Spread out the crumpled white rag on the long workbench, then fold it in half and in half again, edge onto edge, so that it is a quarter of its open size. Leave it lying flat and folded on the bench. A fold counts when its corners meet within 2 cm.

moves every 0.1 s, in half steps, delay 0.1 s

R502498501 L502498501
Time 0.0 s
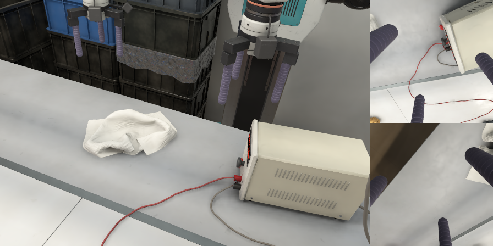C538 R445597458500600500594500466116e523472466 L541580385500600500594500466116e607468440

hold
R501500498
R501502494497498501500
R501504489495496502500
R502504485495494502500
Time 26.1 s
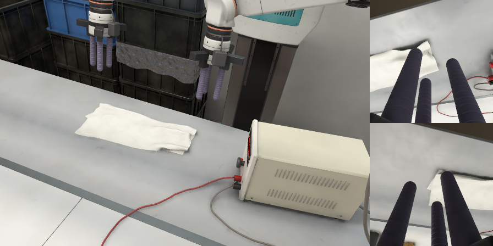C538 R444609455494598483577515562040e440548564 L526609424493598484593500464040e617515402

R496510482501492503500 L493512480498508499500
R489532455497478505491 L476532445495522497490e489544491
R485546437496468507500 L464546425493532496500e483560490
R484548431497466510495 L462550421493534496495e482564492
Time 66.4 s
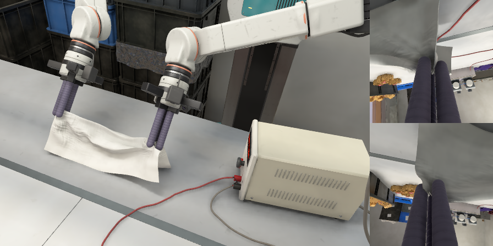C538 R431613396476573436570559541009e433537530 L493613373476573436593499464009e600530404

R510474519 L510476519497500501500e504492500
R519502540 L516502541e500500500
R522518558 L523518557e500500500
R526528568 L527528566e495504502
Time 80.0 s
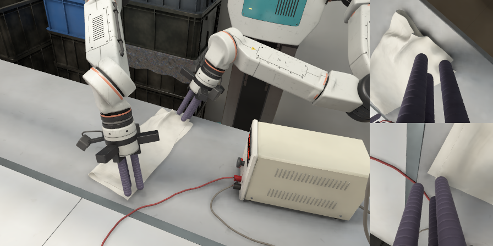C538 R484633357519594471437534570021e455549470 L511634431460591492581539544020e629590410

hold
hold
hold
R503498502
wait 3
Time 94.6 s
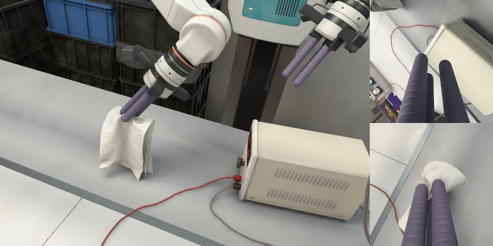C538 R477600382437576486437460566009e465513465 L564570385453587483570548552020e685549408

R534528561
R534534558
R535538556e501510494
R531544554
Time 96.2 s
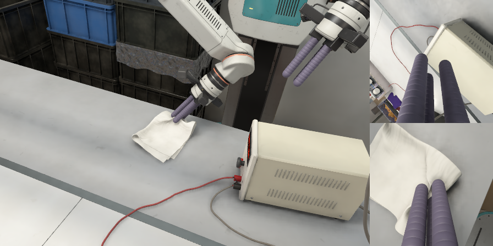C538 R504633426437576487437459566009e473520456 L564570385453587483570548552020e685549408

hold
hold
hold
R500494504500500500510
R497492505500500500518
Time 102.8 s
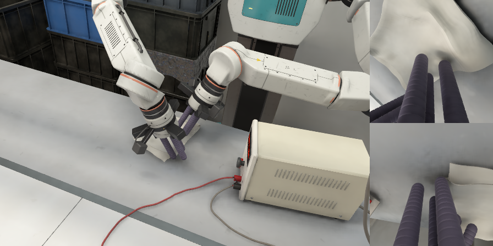C538 R511636391540591506410541485020e451554477 L509635412457590489577542547019e634583406

L506504510
L506504510
L507502511
hold
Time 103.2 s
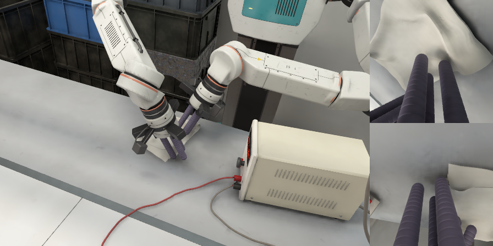C538 R511636391540591506410541485020e451554477 L510635414457590489577542547019e634583406

hold
hold
L503504506
L506504510
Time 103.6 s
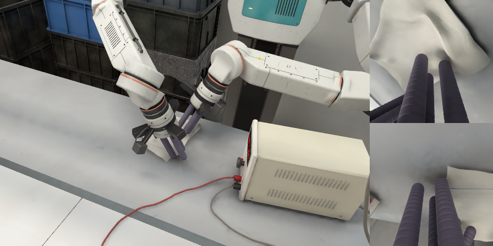C538 R511636391540591506410541485020e451554477 L510635415457590489578542547019e634583406

L506502513
L506502513
L506504513
L506504513e504510505
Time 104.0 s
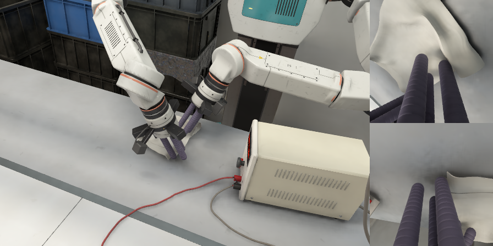C538 R511636391540591506410541485020e451554477 L511635417457590489577542547019e635583406

L506502513
L506502513
hold
hold
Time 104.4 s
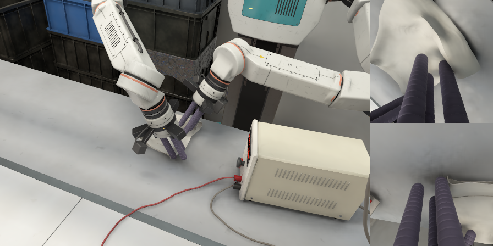C538 R511636391540591506410541485020e451554477 L512635419457590489578542547019e635584406

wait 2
R501500503 L503500502
R501496503 L503496502
R502492501 L502492504
R504486500 L503488502
R506480501 L509478500
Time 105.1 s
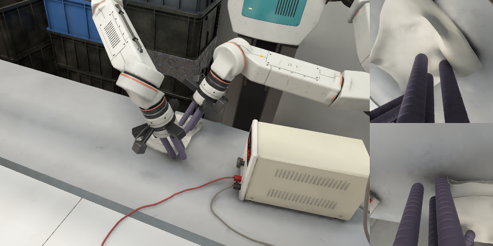C538 R511636391540591506410541485021e450554477 L512635419458590490578542547020e636584406

R511476501 L516468500e512490495
R515476502 L528466504
R517478503 L539470508
R519478504 L548472509
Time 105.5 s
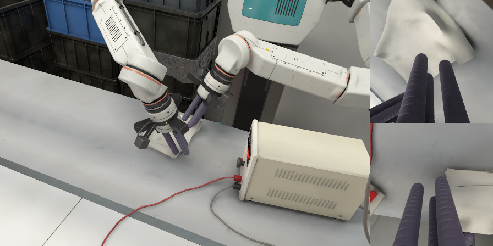C538 R512631391540591506410541485021e450552477 L516629419457590490578542547020e638581405

R520478505 L550476510e543490497
R513486505 L533486507
R505494503
L500498500
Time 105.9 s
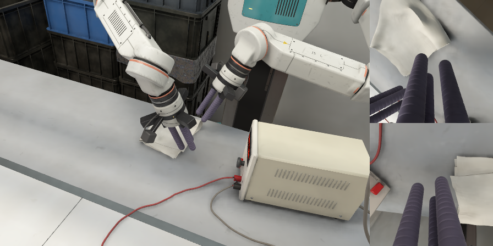C538 R516628392540591506410540485021e450550476 L525625420457590490578542547020e647579404

hold
R501500503 L496500500
R500508509 L472506493
R497518514 L447514488e451512502
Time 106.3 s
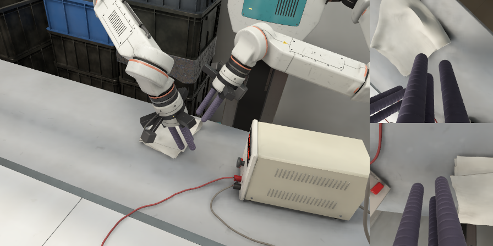C538 R516628392540591506410541485021e450550476 L524625420458590490578542547020e646578404

R494524515 L439518486e444516505
R495524513 L445518487e450514506
R499520511 L465516494
R502516505 L483518497
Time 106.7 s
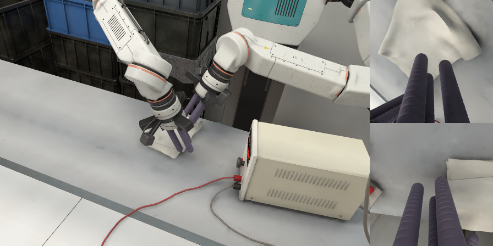C538 R514633395540591506410541485021e449552478 L512629417458590490578542547020e635581404

R502514504e504520500 L496518500
R502514501e505520498 L502518501
R502510501e505508496 L502516501
L502514501
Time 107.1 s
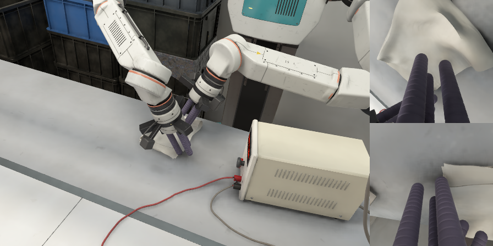C538 R514636395540591506410541485020e449555479 L509633417458590490578542547020e633582406

L503510499
L502508501
L502504504
L505502507
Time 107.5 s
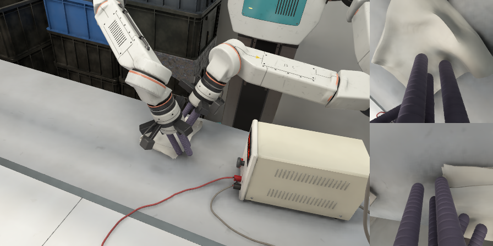C538 R514636395540591506410541485020e449555479 L509636417457590490578542547020e633584406

L506502510
L505502512
L505502512e500510504
L505502512
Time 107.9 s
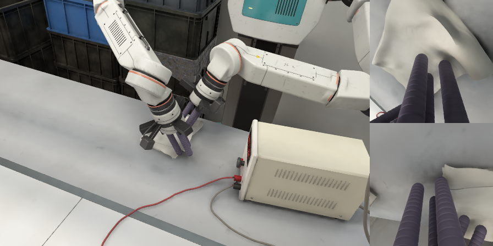C538 R514636395540591506410541485020e449555479 L510636418457590489578542547019e633584406

L503502511
hold
hold
hold
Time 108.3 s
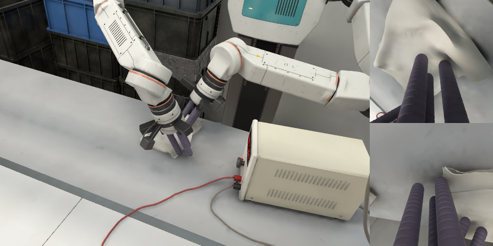C538 R514636395540591506410541485020e449555479 L510636419457590489578542547019e633585407

L503502506
L506502510
L506502513
L505502512
hold
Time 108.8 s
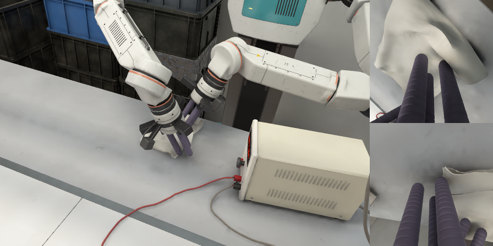C538 R514636395540591506410541485020e449555479 L511635421457590489578542547019e634585407

hold
hold
L502498504
L502494504
L502490504
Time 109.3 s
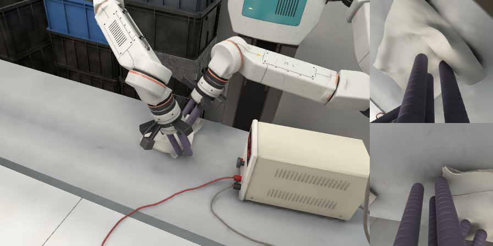C538 R514636395540591506410541485020e449555479 L511635421458590490578542547020e634584407

L503486502499502502505
L508474498496508502500
L517466494491516504511e524490495
L526476491488518505500e538498498
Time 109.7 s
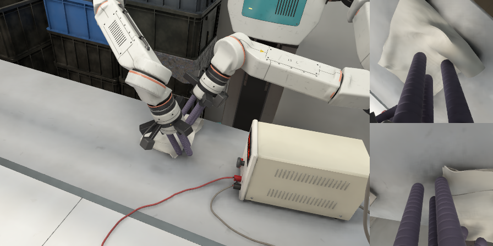C538 R514636395540591506410541485020e449555479 L512631421456589489579544542029e635583405

L532492493491516504503e543502501
L526504494493512505500
L518514496494510503500
L504518500
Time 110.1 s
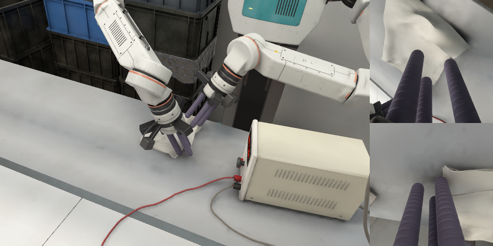C538 R514636395540591506410541485020e449555479 L518630419452587488581550530034e643583406

L492516502
L490514501
L497510501
L499508502
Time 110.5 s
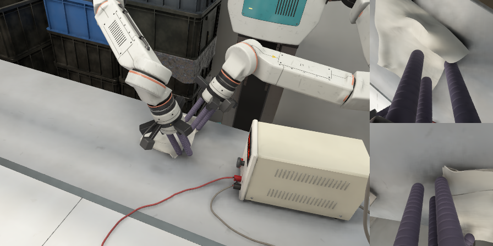C538 R514636395540591506410541485020e449555479 L517634419452587488582550528034e643584406

L499506502
L499504502
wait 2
R501502503
R502500501
R501500498
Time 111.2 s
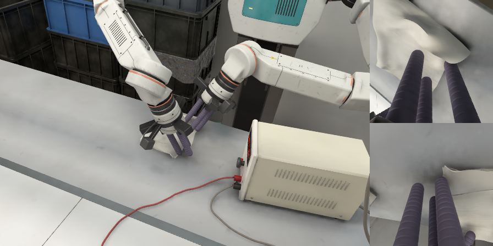C538 R514636395540591506410540485020e449555479 L516635420451587488582550528034e643585407

R498500496
R497500494
R498500492
R498500492
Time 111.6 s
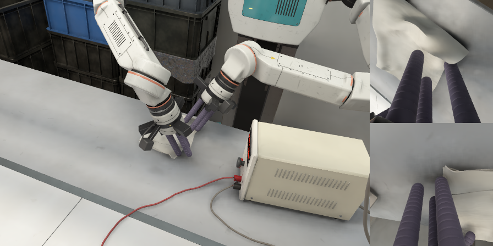C538 R514636394540591506410541485020e450555478 L516635420451587488582550528034e643585407

R497500494
R497500494
R498500495
R499500497
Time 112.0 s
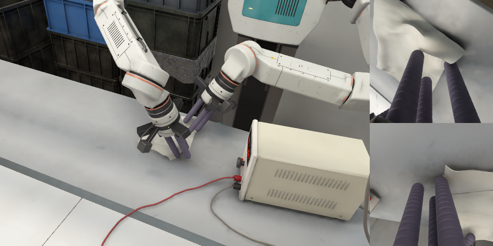C538 R513636393540591506410541485020e450555477 L516635420451587488582550528034e643585407

hold
R500500500
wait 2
R502496501
R502492501
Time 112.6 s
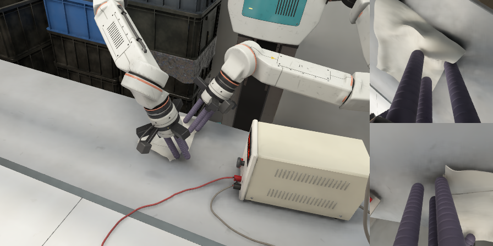C538 R513636392540591506410541485020e451555477 L516635420451587488582550528034e643585407

R500490500
R502488501
R509484505
R516480509
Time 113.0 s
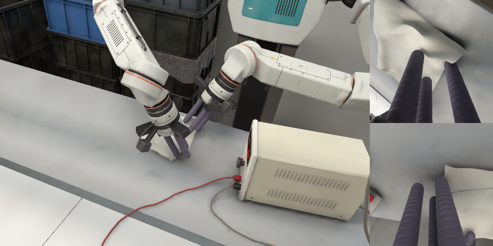C538 R513634392540591506410541485021e450554477 L516635420451587488582550528034e643585407

R521484512
R523490513
R526496515
R526498515
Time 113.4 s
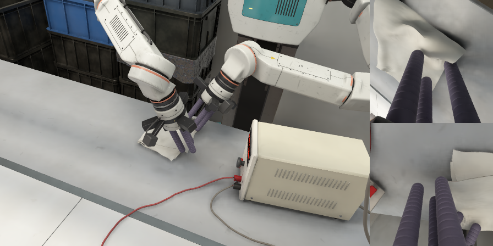C538 R517632394540591506410541485021e450552477 L516635420451587488582550528034e643585407

R517500510
hold
hold
hold
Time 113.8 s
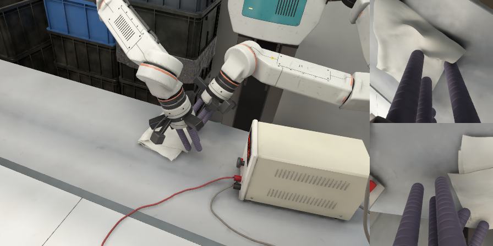C538 R520632396540591506410541485021e450552477 L516635420451587488582550528034e643585407

R501508507
R502518513
R501518510e500518504
R500510504
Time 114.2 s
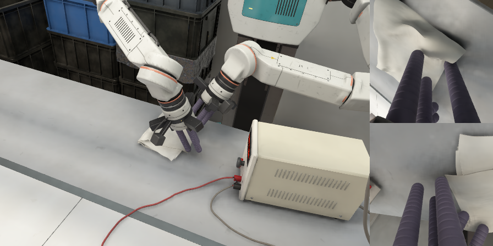C538 R520634397540591506410541485021e450553478 L516635420451587488582550528034e643585407

R501506503
R500504500
R498504496
R493500492
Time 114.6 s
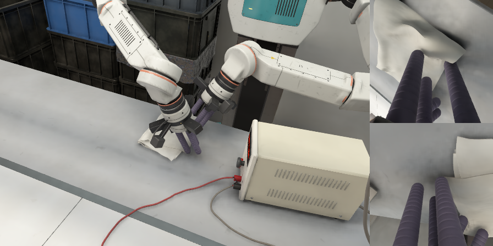C538 R520636397540591506410541485020e450554478 L516635420451587488582550528034e643585406

R493500489
R491500488
R491500488
R493500489
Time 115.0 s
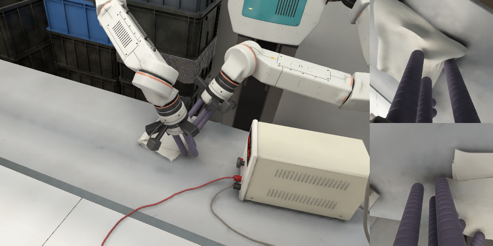C538 R518636395540591506410541485020e450554477 L516635420451587488582550528034e643585406

R494500490
R493500492
R493500492
R493500492
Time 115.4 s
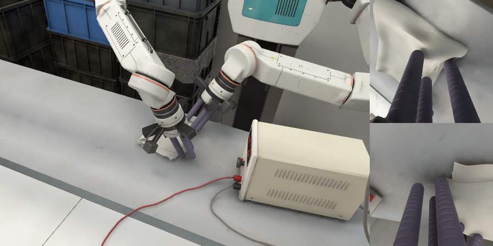C538 R516636392540591506410541485020e451554476 L516635420451587488582550528034e643585406

R493500492
R495500493
R498500496
hold
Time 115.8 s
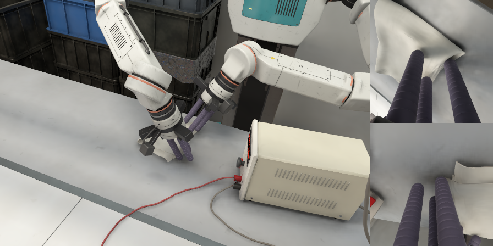C538 R515636391540591506410541485020e452554475 L516635420451587488582550528034e643585406

hold
R502496501
R502492501
R502488501
R502486501 L502502501
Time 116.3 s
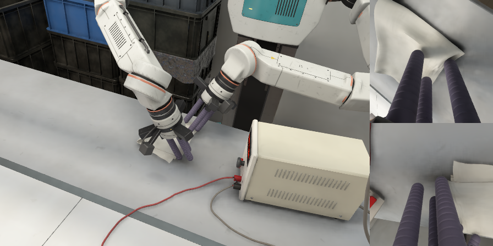C538 R515635390540591506410541485021e452554475 L516635420451587488582550528034e643585406

R498480503 L502498501
R495474504 L502492501
R495470504e498498503 L502486501
R491472508501502498503e492496509 L502484501e500500500
